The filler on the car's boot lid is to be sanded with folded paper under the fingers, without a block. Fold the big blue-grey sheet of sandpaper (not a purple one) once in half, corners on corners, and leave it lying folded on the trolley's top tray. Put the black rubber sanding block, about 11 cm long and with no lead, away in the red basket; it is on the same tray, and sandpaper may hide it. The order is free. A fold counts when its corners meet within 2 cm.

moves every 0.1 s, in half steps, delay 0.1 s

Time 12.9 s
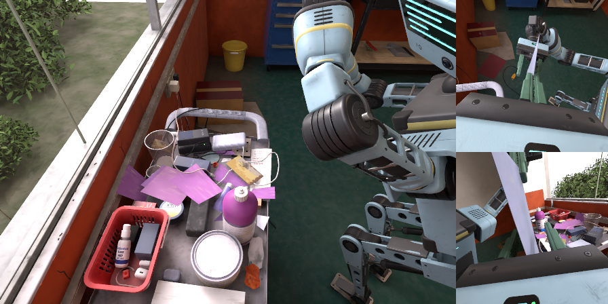C545 R569598447458497409410497542050e653644479 L568576441531568566591500458002e549569334

R500500500
R500500500500500500460
R500500500500500500460
R500500500500500500460
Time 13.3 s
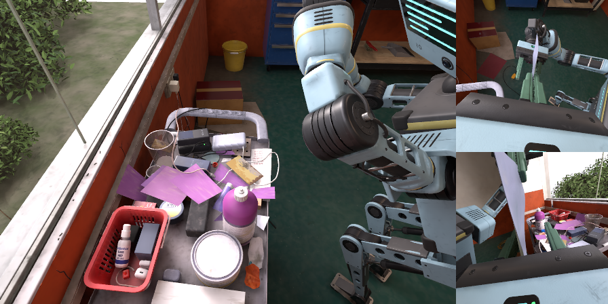C545 R569598447457497410410497543040e653644479 L568576441531568566591500458002e549569334

R500500500500500500467
R500500500
hold
L500500500502500500500
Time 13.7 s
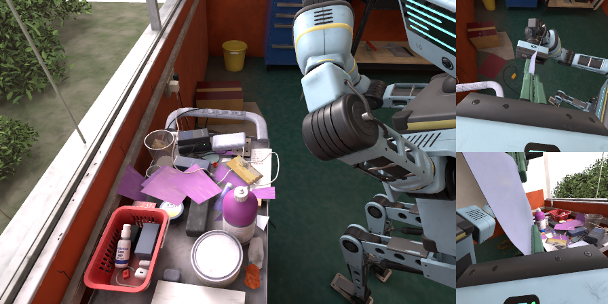C545 R569598447457497410410497543002e653644479 L568576441531568566591500458002e549569334

hold
hold
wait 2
L500500500500500500524
hold
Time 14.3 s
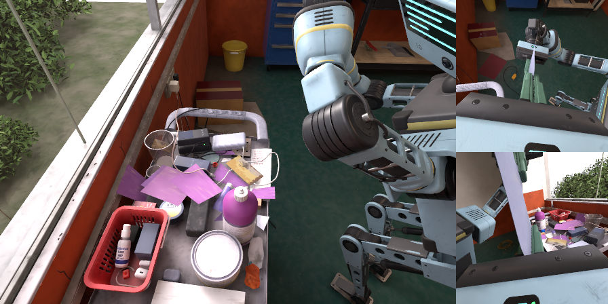C545 R569598447457497410410497543002e653644479 L568576441531568566591500458002e549569334

hold
hold
L500500500500500500507
L488484479498500500500e497506493
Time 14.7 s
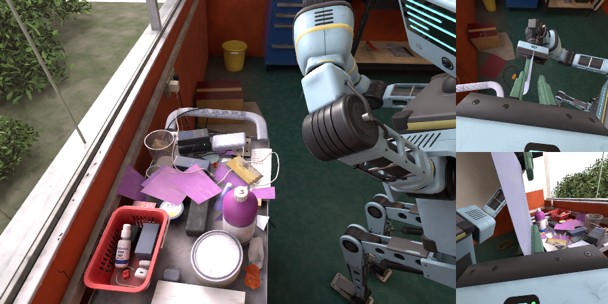C545 R569598447457497410410497543002e653644479 L568576441531568566591500458032e549569334

L470462453496500501506
L451468437491498502500
L440490440485496503505
L429520445478492506500
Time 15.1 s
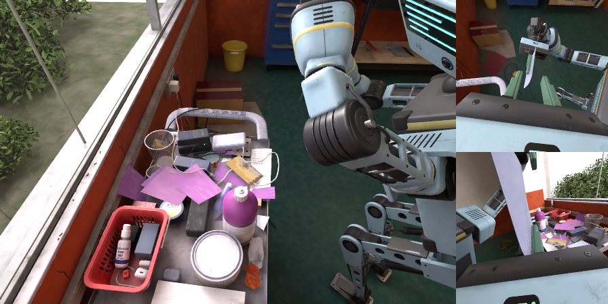C545 R569598447457497410410497543002e653644479 L561571431529572563591499459044e549569329

L420542450474492509506
R500500500494500489500 L416556449470492508500e493514497
R500500500488498475500 L417562447470490508505e492514498
R500502500486498469500 L419562447470490508500e495514493
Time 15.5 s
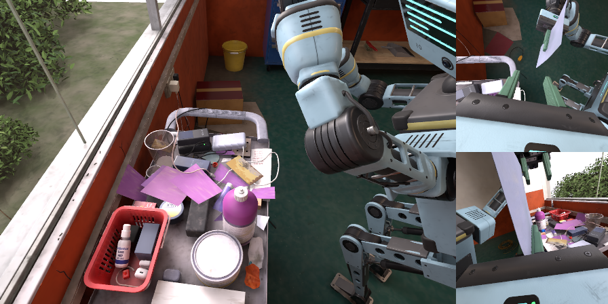C545 R569598447457497410410503543002e653644480 L544580420522584550593496464055e548572327

R500500500484500466500 L419562444469490510505e493516495
R500498500485500464500 L424562442471492511500e493514495
R500500502485498464500 L424564440472492509505e495512493
R500500502482498466500 L427564437472492509500e493514493
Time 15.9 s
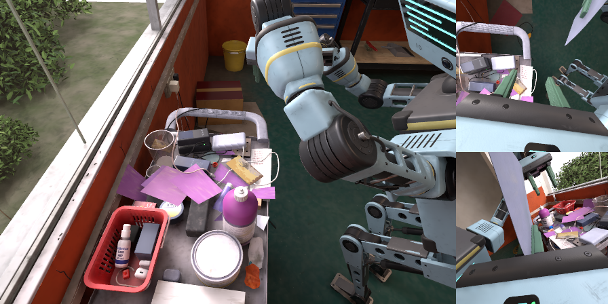C545 R569598447458497409413530540002e653643481 L527593408513594532596496471065e547575326

R500500500482500466500 L429564435472490509505e493516493
R500502498485500464500 L431564434472490509500e493518493
R500500498485498464500 L432566432470492508506e493520495
R500498500484498466500 L436566431472492509500
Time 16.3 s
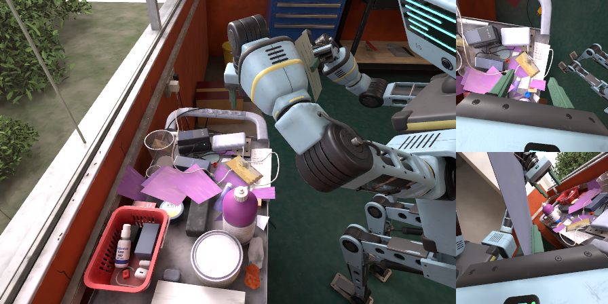C545 R569598447458497409424556534002e654643482 L512607394506599513598497479075e545579324

R500500502484500466500 L438564429472492509500
R500502500485500464500 L441562427472492509500
R500500500485498464500 L443564426472490509500
R500500500484498466500 L445566424472490509500
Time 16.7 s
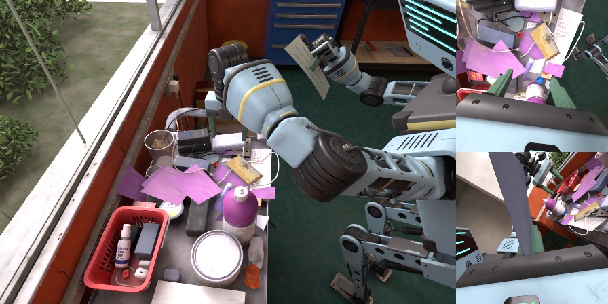C545 R569598447458497409442577525002e655642483 L499621378500600492599499485076e544583323

R500500500484500466500 L448564423472492509500e491528492
R500500500484500466500 L452562423469492510500
R500500500484498466500 L454564422469492510500
R500500500485498464500 L456564420469490510500
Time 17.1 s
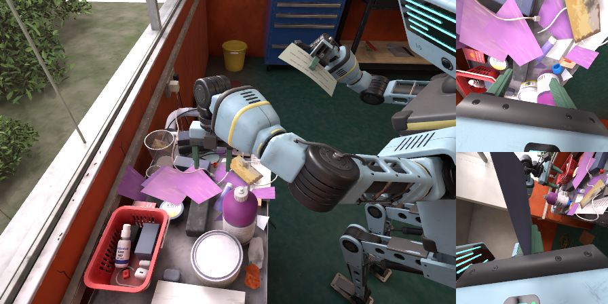C545 R569598447458497409463592514002e656641484 L488635362495595470600502492076e542588321

R500500500485500464500 L458562421469490510500
R500500500484500466500 L470544443478494506500
R500500500484498466500 L488518477491498502500
R500500500488498475500
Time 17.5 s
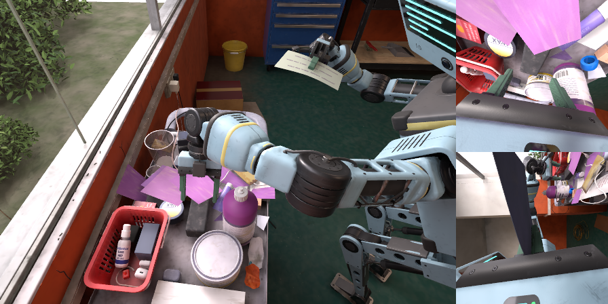C545 R569598447458497409488599503002e656640486 L480646348493588454600506497076e541591322

R502500500
L500500500
hold
hold
hold
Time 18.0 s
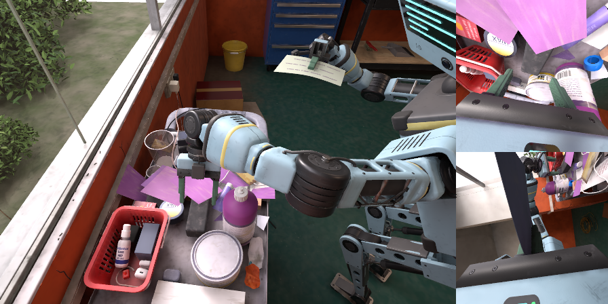C545 R569598447458497409496600499002e657640486 L480646348492588453600507496076e541591322

hold
Le505482505
Le508466514
L500498502e509462518
Le507468518
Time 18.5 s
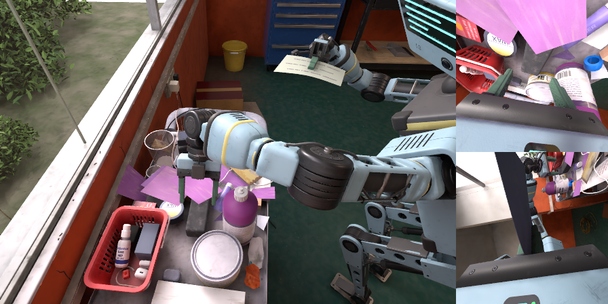C545 R569598447458497409496600499002e657640486 L480646348492588453600507497076e543585324

Le509468518
Le510466522
L500498502e509466526
Le508468530
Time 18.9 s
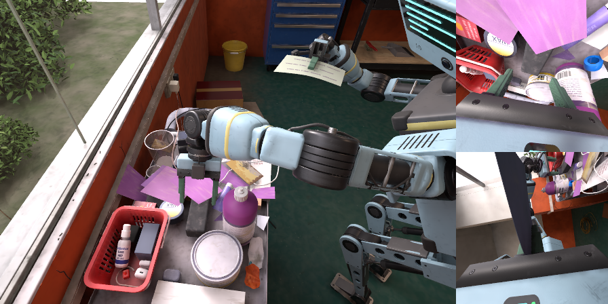C545 R569598447458497409496600499002e657640486 L480646348493588453600507497076e544579329

Le510468531
L500500500500502500500e512470531
Le510478522
hold
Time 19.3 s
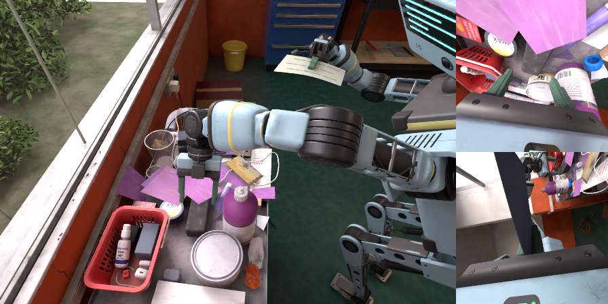C545 R569598447458497409496600499002e657640486 L480646348492588453600507496076e547573335

hold
hold
L500532490500502500496
L498562481500504500494
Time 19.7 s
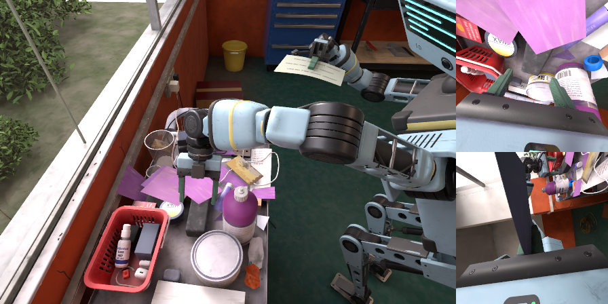C545 R569598447458497409495600499002e657640486 L480648347492588454600507495073e546573334

L496570477
L498562479500502500500
L498552479
L498544481
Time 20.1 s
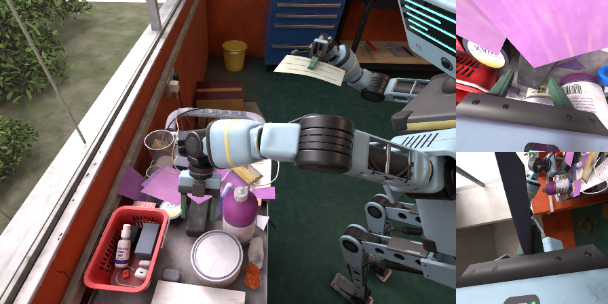C545 R569598447458497409496600499002e657640486 L480662342491588453600507494070e544579333

L498526489
hold
L500500500
L500500500500502500470
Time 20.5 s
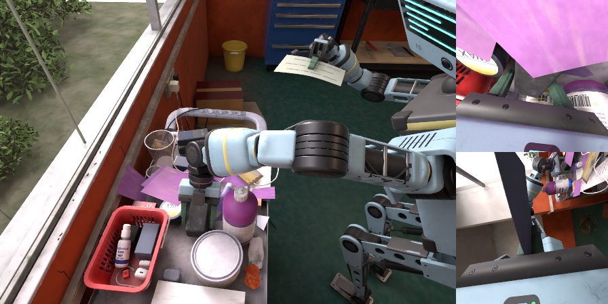C545 R569598447458497409496600499002e657640486 L480665341491588454600507494070e543580332

hold
hold
hold
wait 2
L492498486498506500500
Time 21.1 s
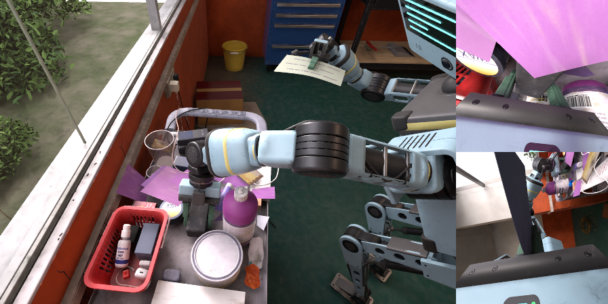C545 R569598447458497409496600499002e657640486 L479666341491588454600507493058e543580332

L485496471494514497500
R500500500 L481496462495518495500
L482488466494518497500
L490452480
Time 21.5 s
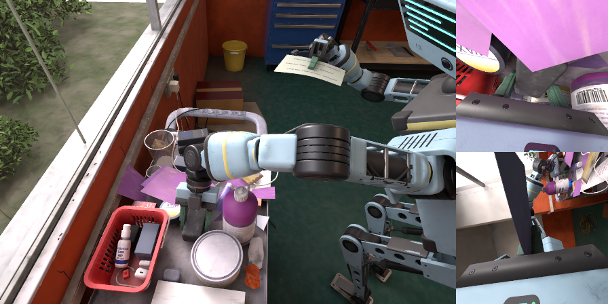C545 R569598447458497409496600499002e657640486 L476665335488587452598504483058e543581329

L495414493498504500500
L496394499
L493400497500500500500
L475416483504500503500
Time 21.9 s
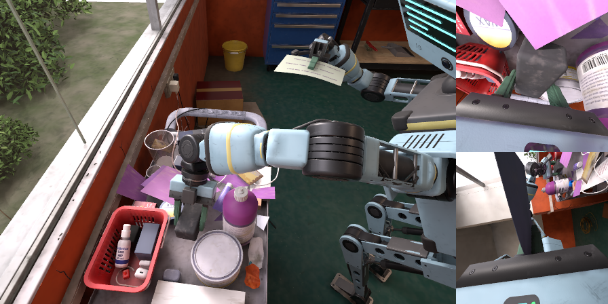C545 R569598447458497409496600499002e657640486 L475647333486587452598504479058e548573326

L455436469505502507500
L435462455509506514500
L421486446514510521500
L414498440518512524500
